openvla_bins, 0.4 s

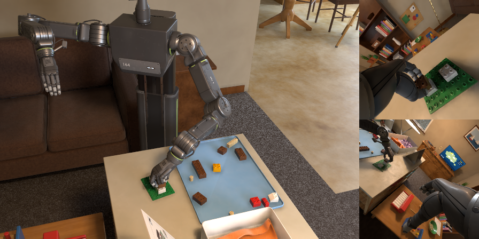R -481 -129 1403, -1 82 57, 37 53 -76, 81, tips 13 -10 103, 18 89 104, 3 90 105, -11 90 102, -24 88 86. L -74 244 1404, -3 81 58, 90 -23 37, 26, tips 13 -21 104, 20 -59 105, 4 -59 104, -8 -33 51, -17 -32 46. Base. Camera 1054, 1 -82 -57

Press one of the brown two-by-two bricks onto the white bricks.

128 128 128 128 128 128 255 128 128 128 128 128 128 128 128 128 128 128 128 128 128 128 128 132 133 131 126 127 34 128 128 128 128 128 128 128 128 128 128 128 128 128 128 128 128 128 128
